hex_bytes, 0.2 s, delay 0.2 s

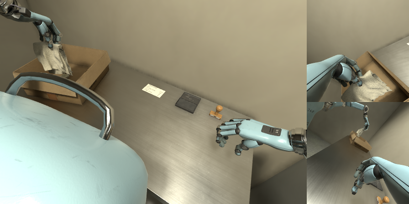R 298 419 255, 0 100 0, -76 0 65, 34, tips 16 64 127, 25 114 127, 7 114 127, -12 115 122, -28 117 106. L -415 283 628, -2 99 -11, -16 -11 -98, 0, tips 16 -81 125, 25 -95 128, 6 -95 128, -11 -90 123, -28 -93 106. Camera 1462, 6 68 73, 100 -9 0

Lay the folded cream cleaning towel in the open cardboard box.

800801800800800800AFA80080080080080080080080080080080080080080080080D7E99F3800800800FFF800800800800800800800800800800800800800800800
